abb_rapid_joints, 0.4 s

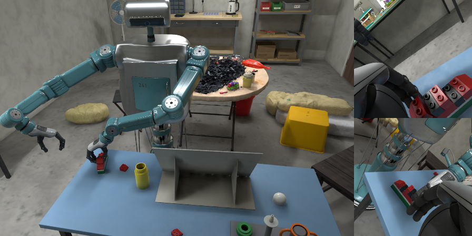R joints 63 50 -50 56 99 -105 -114, 461 -398 164, 0 0 -100, -46 89 0, 47, tips 15 16 124, 24 78 125, 7 78 125. L joints 64 -13 -92 60 61 -43 0, 401 -215 68, -1 0 -100, -25 97 1, 26, tips 16 -25 124, 25 -66 126, 6 -66 125. Torso joints 339. Base. Camera 1250 351 859, -84 -17 -52, -18 98 -3
T_ROB_R: MoveAbsJ [62.6,49.7,-50.5,56.4,99.3,-105.1,-113.8], vmax, fine, tool0;
T_ROB_R: g_MoveTo 47.4;
T_ROB_R: Set_thumb [15.2,15.5,124.1];
T_ROB_R: Set_index [23.9,77.9,125.1];
T_ROB_R: Set_middle [6.9,77.9,125.4];
T_ROB_L: MoveAbsJ [64.2,-12.7,-91.6,59.9,60.9,-43.2,0.3], vmax, fine, tool0;
T_ROB_L: g_MoveTo 26.0;
T_ROB_L: Set_thumb [15.8,-25.3,124.5];
T_ROB_L: Set_index [24.7,-66.2,125.9];
T_ROB_L: Set_middle [6.3,-66.4,125.3];
Set_torso [339.0];
Set_base [0.0,0.0,0.0];

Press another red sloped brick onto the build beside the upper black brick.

T_ROB_R: MoveAbsJ [62.6,49.7,-50.5,56.3,99.2,-105.2,-113.8], vmax, fine, tool0;
T_ROB_R: g_MoveTo 47.3;
T_ROB_R: Set_thumb [15.1,15.6,124.1];
T_ROB_R: Set_middle [6.9,77.8,125.4];
T_ROB_L: MoveAbsJ [63.2,-13.1,-91.6,58.9,60.2,-42.6,-0.2], vmax, fine, tool0;
T_ROB_L: g_MoveTo 11.2;
T_ROB_L: Set_thumb [18.1,-46.3,118.4];
T_ROB_L: Set_index [22.8,-54.1,122.6];
T_ROB_L: Set_middle [6.1,-56.2,121.2];
Set_base [0.0,-0.2,0.0];
